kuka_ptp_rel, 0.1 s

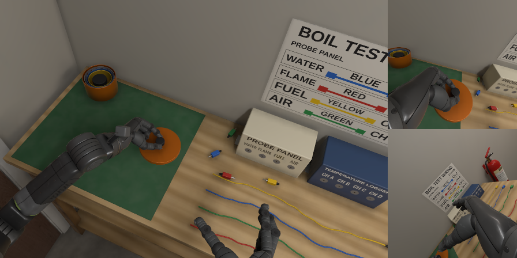R joints 42 3 -41 137 0 -90 113, 413 59 358, 43 89 -18, 90 -44 -3, 96, tips 15 -12 123, 21 106 124, 4 106 125, -13 107 122, -28 104 102. L joints 0 35 15 123 25 -67 79, 476 384 130, 62 -44 -65, -58 -81 0, 9, tips 15 -29 124, 16 -62 125, 7 -45 63, -10 -43 56, -22 -41 51. Torso joints 329. Base. Camera 218 -16 887, 40 40 -82, 78 -62 7

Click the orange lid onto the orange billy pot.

L: PTP_REL {A1 -0.13, A2 0.40, A3 1.84, A4 -1.74, A5 -0.27, A6 0.32, A7 0.29}
L: GRIP(0.0)
